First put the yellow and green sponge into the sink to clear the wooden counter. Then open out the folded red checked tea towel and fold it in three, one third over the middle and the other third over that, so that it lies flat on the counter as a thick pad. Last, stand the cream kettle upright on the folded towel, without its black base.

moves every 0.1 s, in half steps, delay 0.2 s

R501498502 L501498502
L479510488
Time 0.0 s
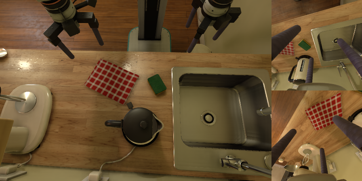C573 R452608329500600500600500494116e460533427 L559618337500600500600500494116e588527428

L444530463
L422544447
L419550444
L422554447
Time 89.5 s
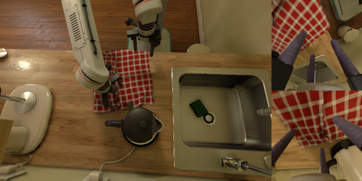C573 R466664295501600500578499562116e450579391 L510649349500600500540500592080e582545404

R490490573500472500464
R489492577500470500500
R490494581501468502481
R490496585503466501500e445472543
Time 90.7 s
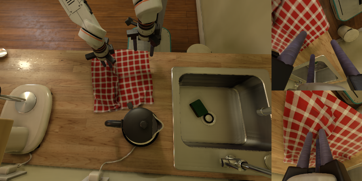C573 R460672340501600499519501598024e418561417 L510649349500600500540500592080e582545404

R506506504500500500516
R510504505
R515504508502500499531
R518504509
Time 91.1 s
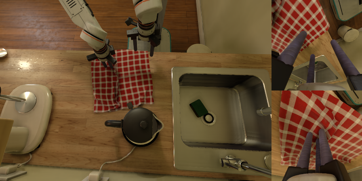C573 R460674340501600499519501598027e418561416 L510649349500600500540500592080e582545404

R520504508501502502521
R521504508
R520504508502500499517
R518504509
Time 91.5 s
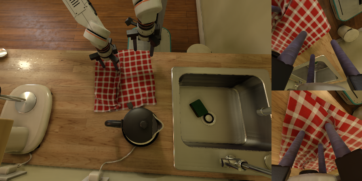C573 R464674341500600499520501598070e421560415 L510649349500600500540500592080e582545404

R518504509500500500517
R520504508
R520502508502500499517
R520502508
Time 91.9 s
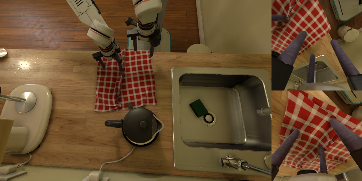C573 R467674343501600500519500598101e422559415 L510649349500600500540500592080e582545404

R517502507
R514502506
R510490505e499504496
R506454504e493492511
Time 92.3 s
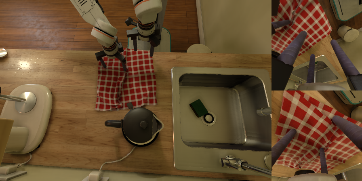C573 R470674344501600500520500598116e424558414 L510649349500600500540500592080e582545404

R503432501e496482520
R503454503e499488511
R503484503
hold
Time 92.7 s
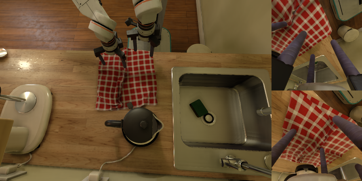C573 R471664344501600500519500598116e423555418 L510649349500600500540500592080e582545404

hold
hold
hold
hold
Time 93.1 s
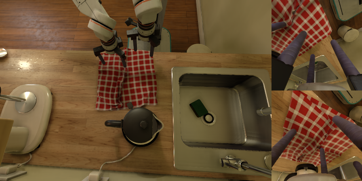C573 R471664344501600500519499598116e423555418 L510649349500600500540500592080e582545404

R503498501
hold
hold
R501498502
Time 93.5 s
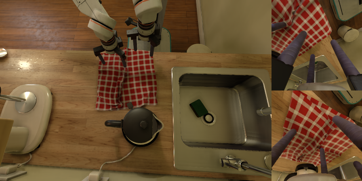C573 R471664344501600500519499598116e423555418 L510649349500600500540500592080e582545404

L503498501500500500504
R501494510498508501500 L517498476500504500500
R502488518499516503500 L539500437500510500507e519534467
R503484522501520502500 L548506415500512500500e521548455
R503486522501522502496 L548510409500512500504e514554453
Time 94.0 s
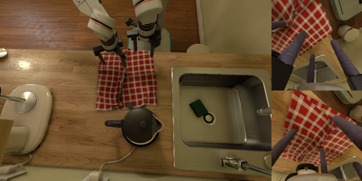C573 R471663345501600500524500597116e423553419 L512649344500600500542500591086e584548401

R523486524500520500500 L540514409497514499500e504558455
R552486525500516500493 L532518410497514499503
R572488521500512500500 L526524410498514501500
R578490515500512500496 L517532410498512501503
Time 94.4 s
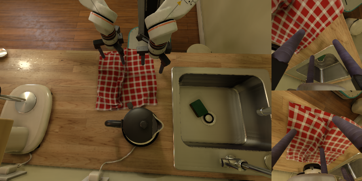C573 R474661350501600500538500592109e428548422 L522652324500600501551499586094e586560391

R576494509500512500500e553490477 L507536418498512501500
R573496506500512500496e553496475 L496536430498512501500
R574498501500512500500e556500471 L492530448497508499500
R575502497500512500497 L491522467496506499500
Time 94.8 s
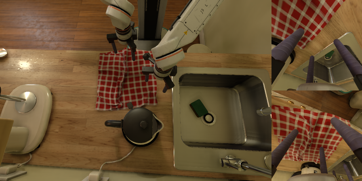C573 R491659352500600499547501588102e440544419 L525660304500600501559499580097e578577383

R575506493499512498500 L494512481
R576508488499512498496 L496504495498502501504
R572514481499512498500
R566522477500512500500
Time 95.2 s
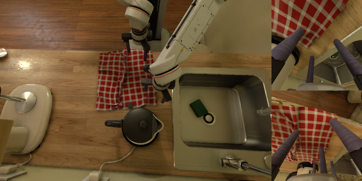C573 R507660351500600500555500583095e454544413 L523664297500600500563500578097e573584381

R546518481500510500500 L501498504498500501497
R520506491
hold
L497496505
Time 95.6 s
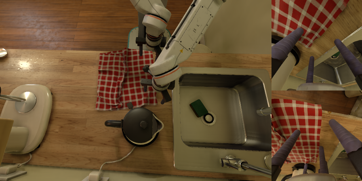C573 R520665346499600501562500578094e464548408 L524665297500600500563500578099e574584381

hold
hold
hold
hold
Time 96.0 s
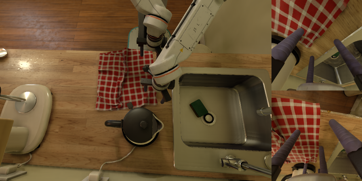C573 R520664346500600500562500578094e464547409 L523664297500600500563500578098e574584381

hold
R497498503 L499496503
L499496503
hold
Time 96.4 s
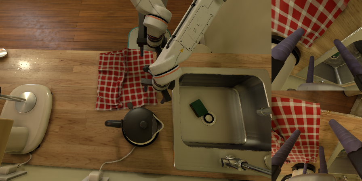C573 R519664346500600500562500579094e464547409 L523664297500600500563500578098e573584381

hold
R501504502500498500500 L499504504
R501526502500486500500 L495526504
R502548499500476500500 L490548503
R501542497500484500500e498534473 L492544501
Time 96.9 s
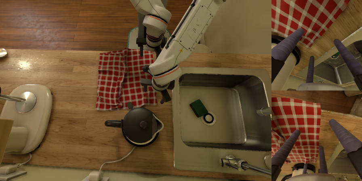C573 R519665346500600500560500580094e463549407 L523665297500600499563501578098e573585381

R500526500e499522484 L498524501
R501512504e501512489 L504510505
R500504506498500501486 L502504506500500500485
R495502504 L493500504
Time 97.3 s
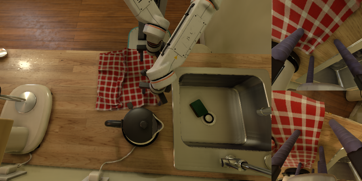C573 R519674346500600500552500585094e463553404 L521674297500600500563500578098e571589380

R488502502500500500472 L487500504501500502471
R484502501 L485500505
R484502503500500500490 L485500505500500500482
R482502504500500500490 L483500507
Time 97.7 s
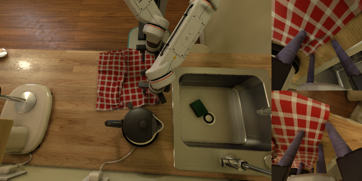C573 R518674346499600500552501585066e463553404 L519674297499600500563500578069e570590380

R482502504499500498490 L483500507500500500490
R482502504500500500490 L485500505500500500490
R484502503500500500490 L485500505500500500490
R484502503502500499490 L485500507498500501490
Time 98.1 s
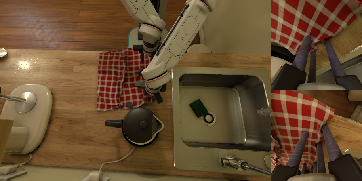C573 R514674346499600499552501585046e460552405 L516674298499600500563500578043e566592381

R484502503501500497490 L485500507497500499490
R482502502499500498490 L485500505499500498490
R484502503499500498490 L485500505499500498490
R489502504501500497490 L489500506499500498490
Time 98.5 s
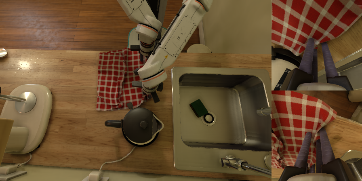C573 R511674346499600500552501586025e457552406 L512674298499600500563501578023e563593381

R495502504500500500492 L497500505500500500493
R497502503500500500493 L501500504500500500494
R501502502500502500495 L503500503500500500495
R501502502500502500495 L501500504500500500495
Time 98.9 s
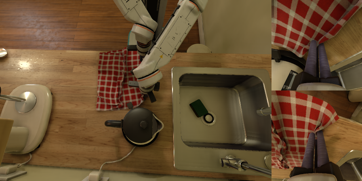C573 R508674346500600499551501586010e456551406 L510674298500600500563500578009e562594381

R501502502500500500495 L501500504500500500495
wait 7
R501500502 L501498504
R499486503499500496500 L499484504497500503500e512494498
R494468502496500493500 L493466504494500506500e525474500
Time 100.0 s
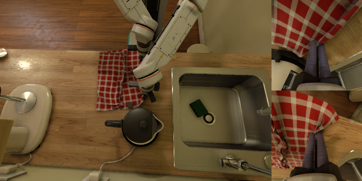C573 R508674346500600499552501586009e456551406 L510674298500600500563500578009e561594382

R485446500493500492500 L487446504489500510500
R475436502493500492500e447484530 L475434506487500513500
R465438501493500490500 L463436503485500513500
R453448498493500490500 L454446500487500513500
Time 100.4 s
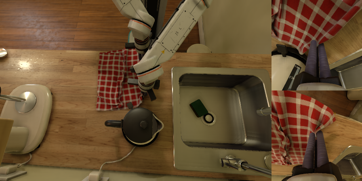C573 R506666346505600496552501586009e447547412 L507666298495600493562508578009e568583383

R444458497493500490500 L447458498487500513500
R440468496493500490500 L441468498485500513500
R436478497493500490500 L435476500485500513500
R434488498493500490500 L433484501486500515500
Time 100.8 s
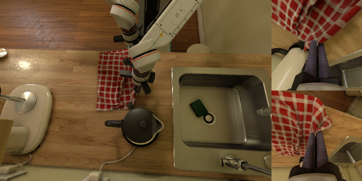C573 R495655345513599489552502586009e431545422 L496655298485598483561522576009e566577385

R434500498493500490500e429530527 L432498499486500515500
R434510498491500492500e432536524 L434510498485500513500
R441524498491500492500e438540522 L438524497483500514500
R444534497493502490500 L444534497483500514500
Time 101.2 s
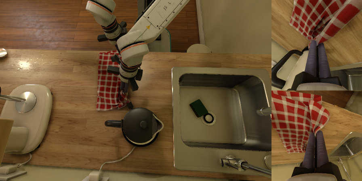C573 R480654344521596484552503585009e415551430 L480653297476593473558536573009e560577387

R453544498493502490500 L455544498485500513500
R464552499491500492500 L464550499485500513500e489530491
R479550500492500494500 L479548499487500513500
R490538501494500494526 L489540499490500509526
